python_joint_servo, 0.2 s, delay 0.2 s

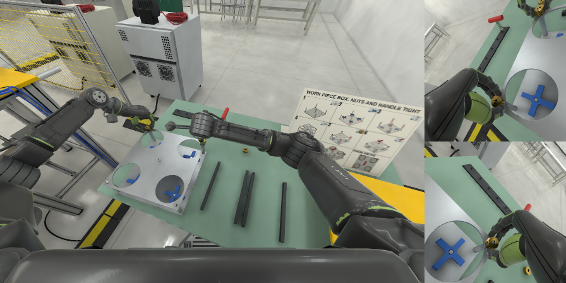R joints 64 10 -76 99 29 -96 80, 486 43 106, -1 2 -100, 100 -4 -1, 17, tips 14 30 124, 24 63 125, 6 62 125, -9 39 59, -21 39 53. L joints 60 53 -57 75 96 -64 -43, 562 306 108, 1 -1 -100, -59 81 -1, 17, tips 17 -32 124, 23 -63 125, 6 -64 126, -9 -40 59, -21 -39 54. Torso joints 428. Base. Head 0 52. Camera 98 1 591, 62 0 -79, 0 -100 0
right.servo_j([1.119, 0.177, -1.335, 1.721, 0.504, -1.669, 1.399])
right.gripper.move(0.017)
right.move_thumb(0.014, 0.030, 0.124)
right.move_index(0.024, 0.063, 0.125)
right.move_middle(0.006, 0.062, 0.125)
right.move_ring(-0.009, 0.039, 0.059)
right.move_little(-0.021, 0.039, 0.053)
left.servo_j([1.051, 0.930, -1.002, 1.311, 1.668, -1.108, -0.749])
left.gripper.move(0.017)
left.move_thumb(0.017, -0.032, 0.124)
left.move_index(0.023, -0.063, 0.125)
left.move_middle(0.006, -0.064, 0.126)
left.move_ring(-0.009, -0.040, 0.059)
left.move_little(-0.021, -0.039, 0.054)
torso.move(0.428)
base.move(0.000, 0.000, 0.000)
head.move(-0.001, 0.902)

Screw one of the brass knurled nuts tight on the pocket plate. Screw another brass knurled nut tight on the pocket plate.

right.servo_j([1.118, 0.091, -1.332, 1.648, 0.467, -1.833, 1.588])
right.gripper.move(0.026)
right.move_thumb(0.014, 0.026, 0.124)
right.move_index(0.024, 0.067, 0.125)
right.move_middle(0.006, 0.066, 0.125)
right.move_ring(-0.009, 0.040, 0.060)
right.move_little(-0.021, 0.039, 0.055)
left.servo_j([1.087, 0.859, -0.985, 1.158, 1.766, -1.258, -1.043])
left.gripper.move(0.024)
left.move_thumb(0.017, -0.029, 0.124)
left.move_index(0.023, -0.066, 0.125)
left.move_middle(0.006, -0.069, 0.126)
left.move_ring(-0.009, -0.040, 0.060)
left.move_little(-0.021, -0.039, 0.055)
torso.move(0.429)
